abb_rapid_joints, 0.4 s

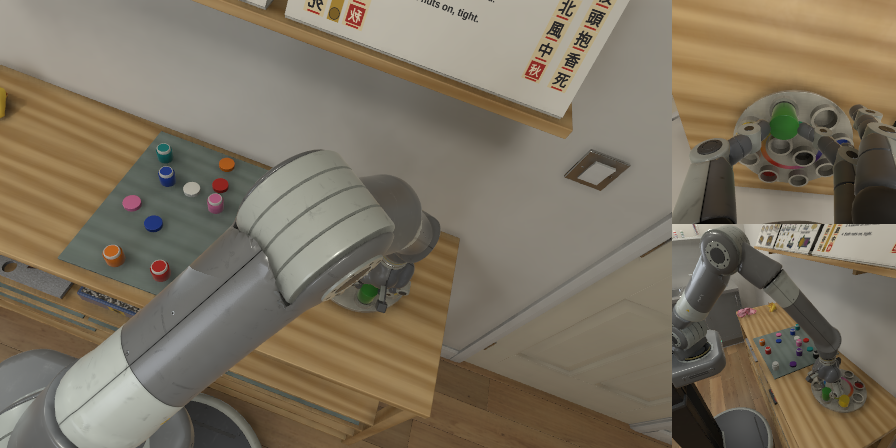R joints 43 40 10 103 -16 40 -135, 534 -315 85, 9 0 -100, -8 100 -1, 36, tips 0 -31 176, 30 94 177, 0 28 178, -30 94 177. Torso joints 805. Base. Camera 85 -201 926, 57 1 -82, 29 -94 19
MoveAbsJ [42.8,39.6,10.0,102.8,-16.4,39.5,-134.9], vmax, fine, tool0;
g_MoveTo 35.7;
Set_thumb [0.0,-30.5,175.6];
Set_index [30.3,94.1,176.7];
Set_middle [0.0,28.5,177.9];
Set_ring [-30.3,94.4,176.5];
Set_torso [805.0];
Set_base [0.0,0.0,0.0];

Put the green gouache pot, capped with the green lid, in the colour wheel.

MoveAbsJ [42.7,40.3,9.9,102.8,-16.4,38.7,-134.5], vmax, fine, tool0;
g_MoveTo 20.7;
Set_thumb [0.0,-19.5,172.6];
Set_index [30.3,94.1,176.8];
Set_middle [0.0,9.6,172.0];
Set_ring [-30.3,94.3,176.6];
